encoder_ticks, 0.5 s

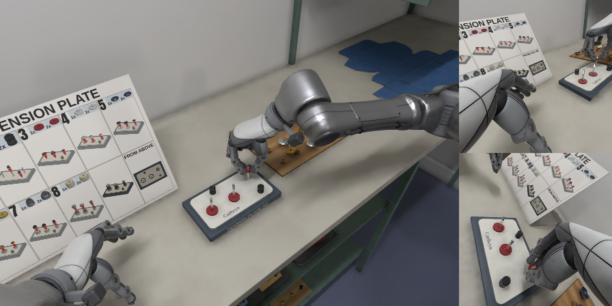R joints 38 63 -41 133 54 -70 36, 558 -204 71, 0 0 -100, 82 57 0, 11, tips 16 34 134, 26 60 135, 6 63 135, -11 44 65. L joints 62 75 -72 117 -106 26 -134, 532 127 78, -6 -45 -89, -91 40 -15, 104, tips 9 10 133, 25 -112 135, 6 -113 135, -11 -113 131. Torso joints 679. Base. Camera 189 160 601, 56 -47 -68, -67 -74 -4
2481,2764,1586,3565,2659,1249,2457,11,16,34,134,26,60,135,6,63,135,-11,44,65,2756,2899,1234,3381,843,2346,525,104,9,10,133,25,-112,135,6,-113,135,-11,-113,131,679,0,0,2048

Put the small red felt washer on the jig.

2461,2752,1574,3554,2630,1263,2450,0,15,39,133,25,58,135,7,61,135,-11,45,65,2756,2899,1234,3381,843,2346,525,104,9,10,133,25,-112,135,6,-113,135,-11,-113,131,679,0,0,2048
